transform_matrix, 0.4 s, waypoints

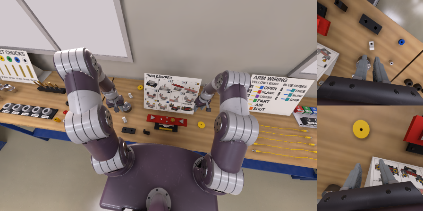R 502 -221 108, -1 1 -100, -41 91 1, 46. L 371 329 182, 0 0 -100, -36 93 0, 19. Base. Head 8 57. Camera 12 11 857, 53 8 -84, 14 -99 0
right matrix: -0.913 -0.409 -0.005 0.502 -0.409 0.913 0.012 -0.221 0.000 0.013 -1.000 0.108; gripper: 0.046
left matrix: -0.933 -0.361 0.002 0.371 -0.361 0.933 -0.002 0.329 -0.001 -0.003 -1.000 0.182; gripper: 0.019
base: 0.000 0.000 0.000
head: 0.145 0.998

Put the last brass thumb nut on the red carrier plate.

right matrix: -0.424 -0.906 0.001 0.533 -0.906 0.424 0.001 -0.272 -0.001 -0.001 -1.000 0.076
left matrix: -0.933 -0.361 0.001 0.371 -0.361 0.933 -0.002 0.329 0.000 -0.002 -1.000 0.182
